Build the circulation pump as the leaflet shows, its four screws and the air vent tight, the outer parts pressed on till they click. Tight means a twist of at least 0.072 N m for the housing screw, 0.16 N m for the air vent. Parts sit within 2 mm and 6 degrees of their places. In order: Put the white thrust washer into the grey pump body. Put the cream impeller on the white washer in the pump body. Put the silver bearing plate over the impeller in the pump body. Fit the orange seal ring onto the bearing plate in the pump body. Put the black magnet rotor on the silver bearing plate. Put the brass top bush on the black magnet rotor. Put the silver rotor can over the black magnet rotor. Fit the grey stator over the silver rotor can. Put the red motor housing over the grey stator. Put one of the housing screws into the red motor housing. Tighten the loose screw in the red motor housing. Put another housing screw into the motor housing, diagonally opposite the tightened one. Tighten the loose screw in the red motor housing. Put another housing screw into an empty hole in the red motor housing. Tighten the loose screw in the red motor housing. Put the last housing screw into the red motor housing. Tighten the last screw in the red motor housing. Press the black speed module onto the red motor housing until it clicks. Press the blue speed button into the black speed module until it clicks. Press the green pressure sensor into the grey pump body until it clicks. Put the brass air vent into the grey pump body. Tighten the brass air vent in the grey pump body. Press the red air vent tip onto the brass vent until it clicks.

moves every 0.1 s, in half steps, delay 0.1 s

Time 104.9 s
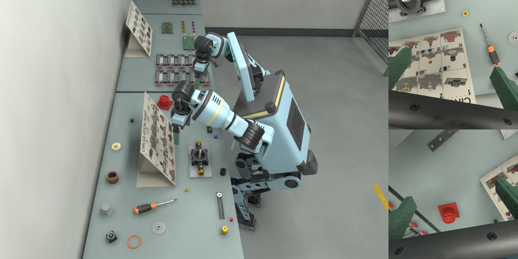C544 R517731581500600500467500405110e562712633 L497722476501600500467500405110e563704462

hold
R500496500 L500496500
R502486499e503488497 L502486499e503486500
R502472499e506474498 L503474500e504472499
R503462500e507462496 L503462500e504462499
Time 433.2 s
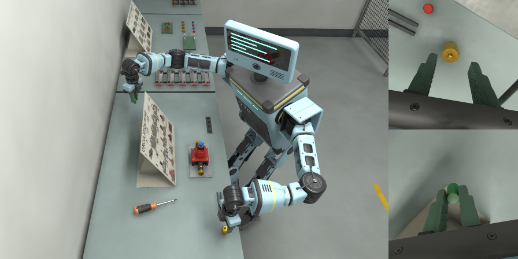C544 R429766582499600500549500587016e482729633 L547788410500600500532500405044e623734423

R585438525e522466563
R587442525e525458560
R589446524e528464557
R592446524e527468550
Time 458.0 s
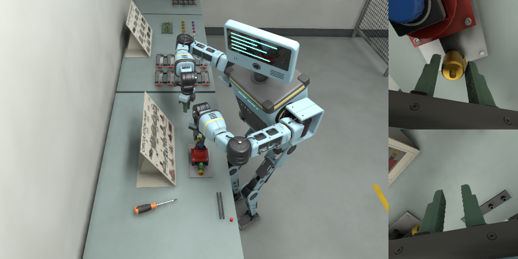C544 R500779579500600500541500591023e492718656 L519789531500600500408500539035e557731463

L500500500502384499500
L500500500502384499500e500502500
L500500500499382498500
L500500500499384498500
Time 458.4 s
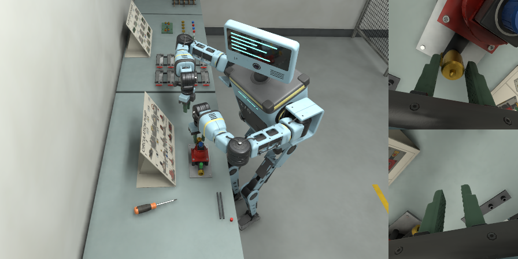C544 R500779579500600500541500591023e492718656 L519789531500600500407500463035e557731463

L500500500500384500500e500502500
L500500500500382500500
L500500500500382500500
L500502500500384500500e500502500
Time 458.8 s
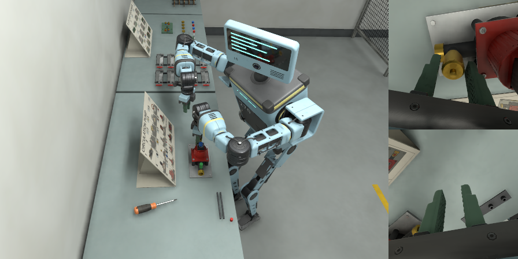C544 R500779579500600500541500591023e492718656 L519789531500600500481500402035e557732463

L500500500500384500500
L500500500500382500500
L502500499500382500500e502504499
L500500500500384500500
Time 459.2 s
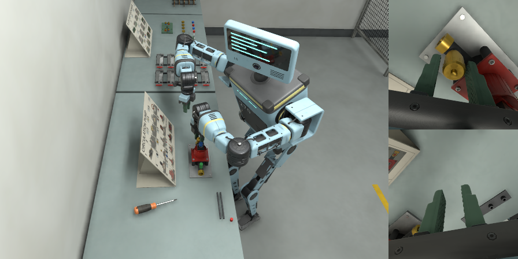C544 R500779579500600500541500591023e492719656 L519789531500600500565500424035e557733463

L500500500500384500500
L500500500500384500500e500504500
L500500500500418500500
L500500500500466500500
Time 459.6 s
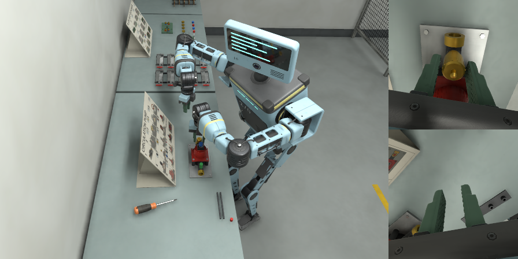C544 R500779579500600500541500591023e492718656 L519789531500600500600500502035e557734463

hold
hold
L500500500500500500494
hold
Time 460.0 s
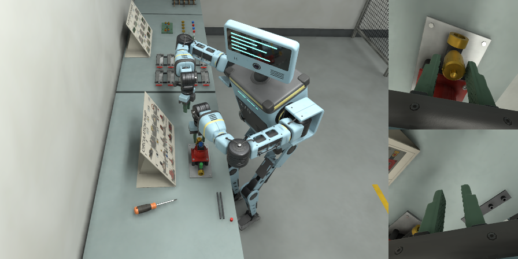C544 R500779579500600500541500591023e492718656 L519789531500600500599500517035e557734463

L500500500500500500494
hold
L500500500500500500494
hold
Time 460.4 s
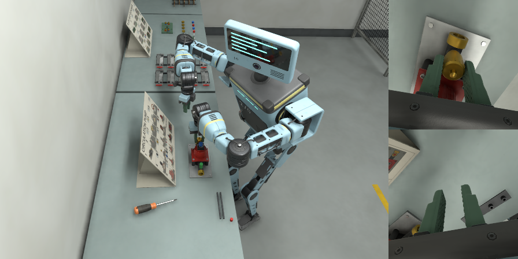C544 R500779579500600500541500591023e492718656 L519789531500600500599500517028e557734463

L500500500500502500494
L500500500500536500500
L500500500500584500500
L500500500500610500500e499492498
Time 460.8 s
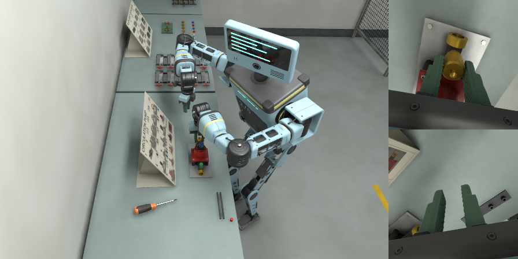C544 R500779579500600500541500591023e492718656 L519789531500600500600500506027e557734463

L500500500500616500500
L500500500500616500500
L500500500500616500500e500492500
L500500500500618500500
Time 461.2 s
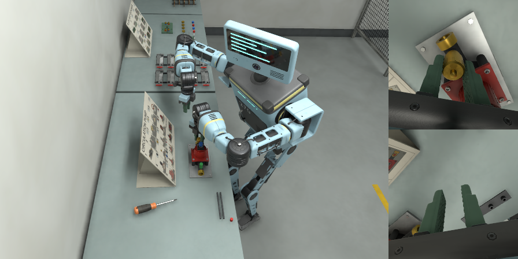C544 R500779579500600500541500591023e492719656 L519789531500600500570500428027e557733463

L500500500500618500500
L500500500502616499500e502494499
L500500500502616499500
L500500500500618500500
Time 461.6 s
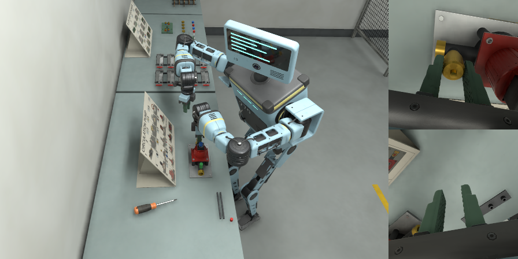C544 R500779579500600500541500591023e492719656 L519789531500600500488500401027e557732463

L500500500500616500500
L500500500502618499500e500494497
L500500500500618500500
L499500498500616500500
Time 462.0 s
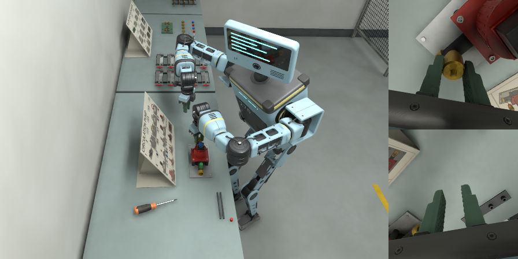C544 R500779579500600500541500591023e492719656 L519789531500600500415500447027e557731464

L499500498502616499500e502496499
L499500498500616500500
L499500498500616500500
L499500498500618500500e500496500
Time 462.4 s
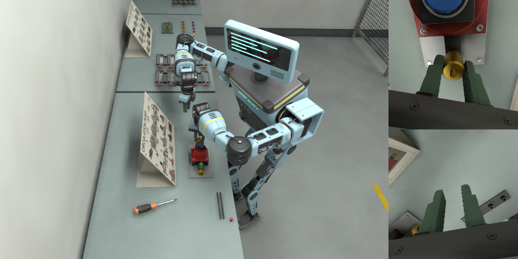C544 R500779579500600500541500591023e492718656 L519790531500600500406500533027e557731464

L499500498500618500500
L499500498500616500500
L499500498500616500500e500496500
L497500500500618500500
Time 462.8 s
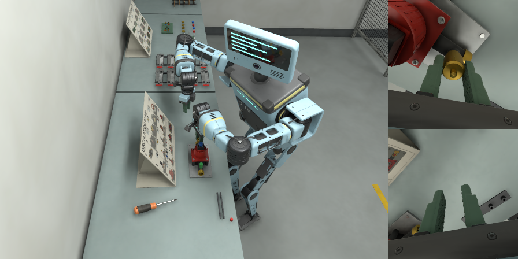C544 R500779579500600500541500591023e492718656 L519790531500600500466500594027e557731463

L497500500500618500500
L497500500500614500500e500496500
L497500500500612500500
L497500500500582500500
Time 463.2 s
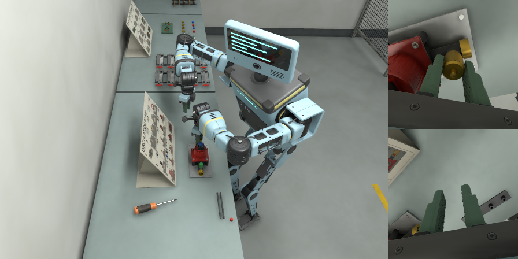C544 R500779579500600500541500591023e492718656 L519790531500600500552500586027e557730464

L497500500500536500510
L498500501500508500508
hold
L500500500500470500500
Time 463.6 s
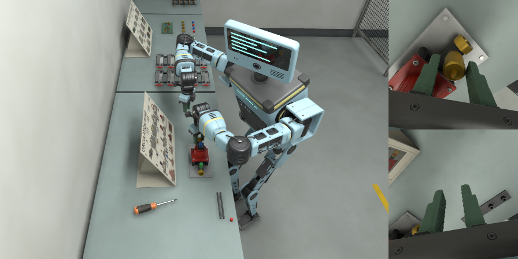C544 R500779579500600500541500591023e492718656 L519790531500600500579500561037e557730464

L502500499500424500500e500498497
L502500499500394500500
L500500500500386500500
L498500501500386500500e500498500
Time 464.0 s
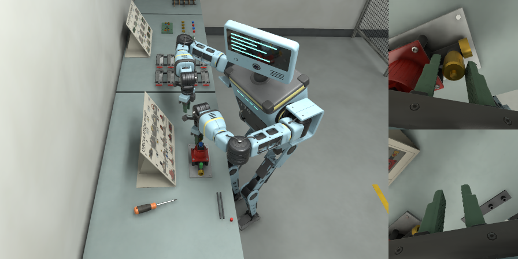C544 R500779579500600500541500591023e492719656 L519790531500600500551500586035e557730463

L500502500502386499500
L500500500500386500500
L500500500500386500500e500500500
L501500502500386500500
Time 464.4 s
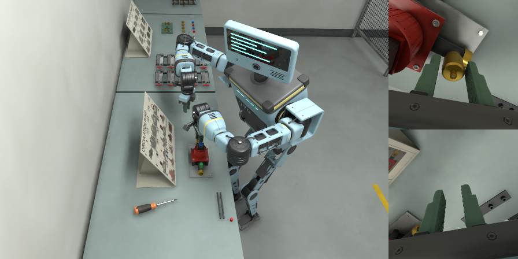C544 R500779579500600500541500591023e492719656 L519790531500600500457500590035e557731463

L500500500499384498500
L500500500499384498500e500502500
L500500500500386500500
L500500500500416500500
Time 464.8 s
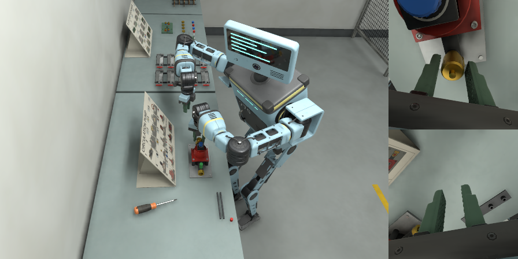C544 R500779579500600500541500591023e492719656 L519790531500600500403500525035e557731464

L500500500500464500500
L500500500500492500500
hold
hold
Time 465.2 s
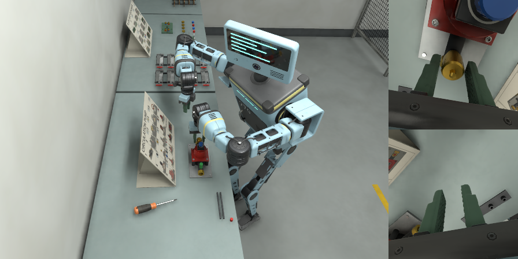C544 R500779579500600500541500591023e492719656 L519790531500600500401500487035e557732463

L500498500
L500498500500500500494
hold
L498500501500500500494
L498500501500500500494
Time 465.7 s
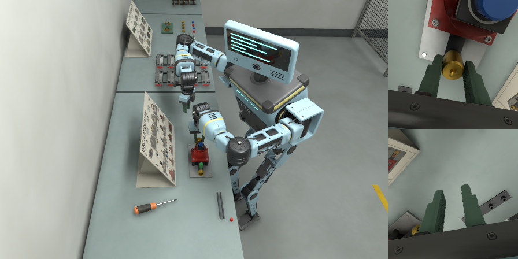C544 R500779579500600500541500591023e492719656 L519789531500600500401500487029e557732463

L498500501
hold
L498500501500500500494
L498500501500524500500
L498500501500564500500e500492500
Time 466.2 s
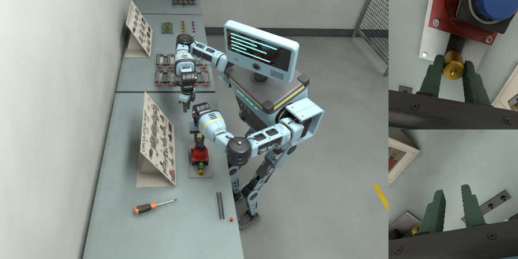C544 R500779579500600500541500591023e492719656 L519789531500600500401500487027e557732463

L498500501500588500500
L498500501500594500500
L498500501501594502500
L498500501501594502500e500494500
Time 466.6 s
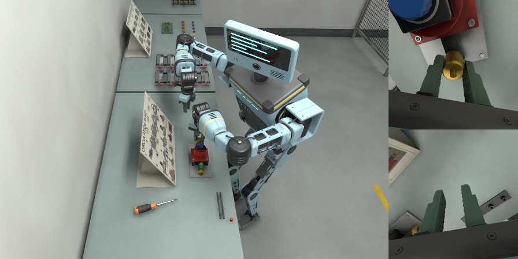C544 R500779579500600500541500591023e492719656 L519790531500600500414500551027e557731464

L498500501500594500500
L498500501501594502500
L498500501501594502500
L498500501500594500500
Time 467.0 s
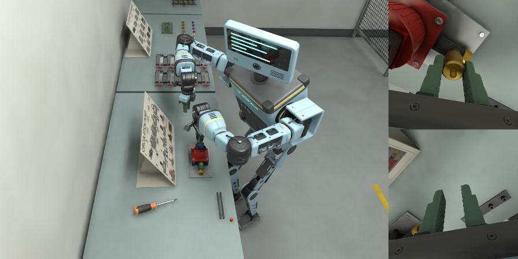C544 R500779579500600500541500591023e492719656 L519790531500600500460500592027e557730464

L498500501501592502500e500494500
L498500501501590502500
L498500501500582500500
L500500500502570499500
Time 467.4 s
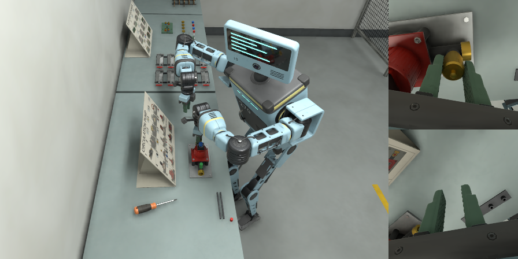C544 R500779579500600500541500591023e492719656 L519790531500600500535500594027e557730464

L500500500500546500500
L500500500500522500510
L500500500500508500507
hold
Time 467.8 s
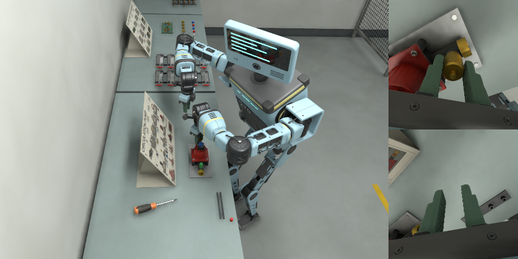C544 R500779579500600500541500591023e492719656 L519790531500600500559500581027e557730464

hold
hold
hold
hold
hold
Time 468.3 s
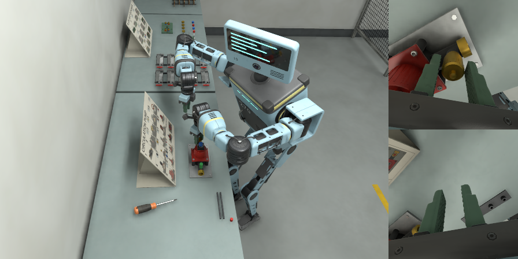C544 R500779579500600500541500591023e492719656 L519790531500600500560500580035e557730464

L500462500500496500500
L500424500500486500500e502454499
L502404496500464500500e506440495
L507404486502440499495e511444491
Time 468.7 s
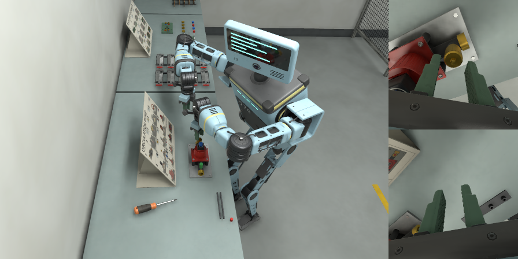C544 R500779579500600500541500591023e492719656 L519779531500600500553500585035e557725463

L516428454502430499500e530460461
L527460421500428500500e547476438
L533484403499428498500e559486428
L536494401499430498500e568494426
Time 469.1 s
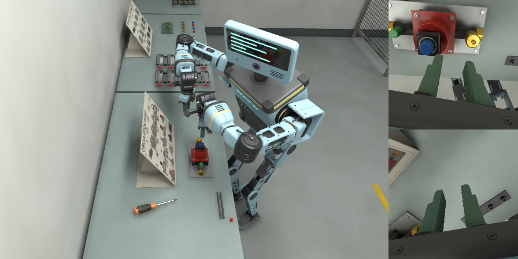C544 R500779579500600500541500591023e492719656 L523765519499600500503500600030e563716455

L536502401500430497500e572500430
L536504401500428500500e579504432
L536508401500428500500e579502442
L534512402499430498500
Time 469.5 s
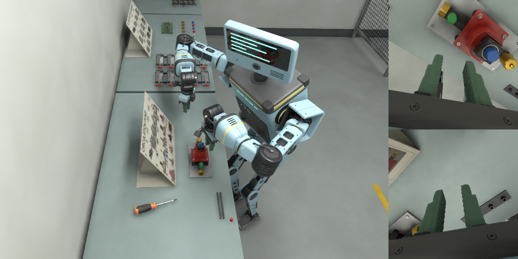C544 R500779579500600500541500591023e492719656 L531766497499600500450499587030e580716439

L534516402499430498500
L536522403499430498500
L536524403500430500500
L536526403500428500500e582512472
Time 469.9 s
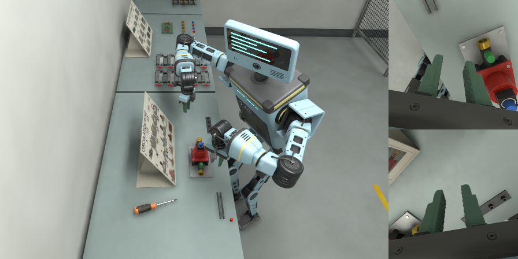C544 R500779579500600500541500591023e492718656 L539770475500600500412500548030e598718429

L534530405499428498500e578510477
L533532406499430498500
L533536406499430498500
L534540408500430500500
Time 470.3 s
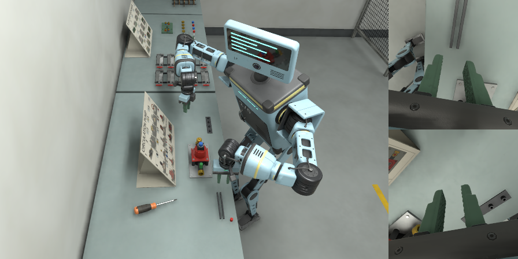C544 R500779579500600500541500591023e492718656 L546776454500600500400500495030e615722424

L534542408500428500500
L534544410499430498500
L530548419499432498500e541512499
L525552428497438500500e530510501
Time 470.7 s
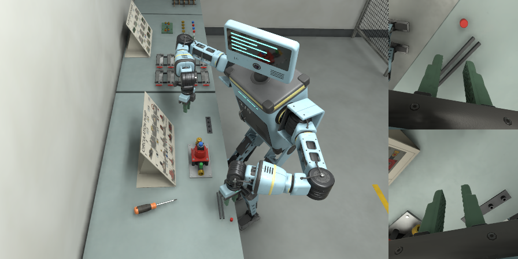C544 R500779579500600500541500591023e492718656 L553786434500600500417501444030e628727422

L516552452498450501500
L509548477500462500500
L505532493500478500500
hold
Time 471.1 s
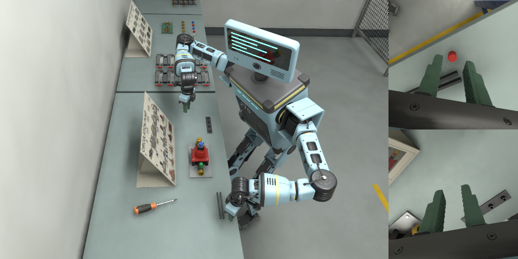C544 R500779579500600500541500591023e492718656 L556797426501600501442501419030e633730423

hold
hold
hold
L495518504
L494536508500500500492
